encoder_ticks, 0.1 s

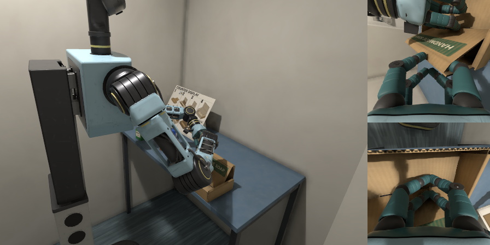R joints 25 29 -52 93 48 -74 -51, 425 -81 832, 3 30 -95, -8 95 29, 0, tips 19 -3 129, 19 6 131, -19 6 131, -19 -3 130. L joints 36 12 -40 60 90 -65 -73, 521 -35 923, -2 -86 -50, -16 50 -85, 10, tips 18 15 131, 19 -12 131, -19 -7 131, -19 7 131. Torso joints 811. Base. Camera -121 -760 1457, 51 76 -39, 84 -54 6
2331,2377,1461,3104,2599,1204,1464,0,19,-3,129,19,6,131,-19,6,131,-19,-3,130,2458,2186,1588,2728,3075,1308,1220,10,18,15,131,19,-12,131,-19,-7,131,-19,7,131,811,0,0,2048

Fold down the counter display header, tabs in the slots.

2350,2351,1459,3042,2611,1206,1442,0,18,26,107,19,-37,90,-19,-37,91,-19,39,90,2459,2185,1587,2726,3074,1308,1223,0,19,-15,113,19,29,99,-19,32,98,-19,-32,98,811,0,0,2048
